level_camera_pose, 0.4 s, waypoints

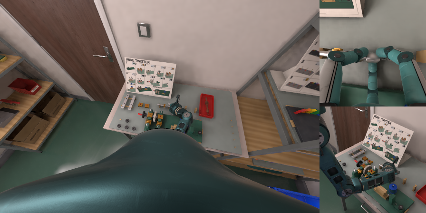R 115 776 442, -2 81 59, 78 39 -50, 19, tips 0 -19 151, 14 8 151, -16 9 152. Base. Camera 823, 0 87 50, 100 0 0
R529694360498581559578539450019t500500500i500500500m500500500 B500500500

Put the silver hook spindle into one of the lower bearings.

R529691360498581559577539450004t500521489i474485482m528484481
